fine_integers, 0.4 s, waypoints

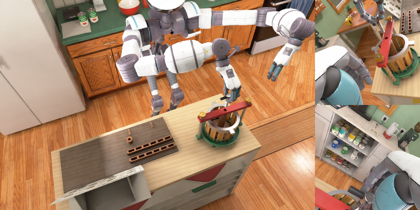R 794 59 360, 0 0 -100, 100 -3 0, 16, tips 22 40 153, 34 78 154, 9 77 154. L 757 367 357, 0 0 -100, -55 84 0, 45, tips 22 -25 153, 34 -90 155, 9 -91 155. Base. Camera 1396 -501 1252, -60 18 -78, 36 93 -6
79444,5913,36030,22578,21815,-73,1635,2190,4035,15289,3412,7769,15420,927,7651,15403,75699,36722,35691,8956,-30075,58,4463,2175,-2543,15303,3389,-9039,15468,904,-9054,15451,0,0,0

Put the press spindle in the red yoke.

79403,6076,33921,22586,21823,63,191,2295,5224,14971,3288,7121,15219,904,7120,15183,75627,36562,35729,8960,-30079,51,4464,2161,-2555,15302,3388,-9042,15466,911,-9065,15457,-1,-4,-2
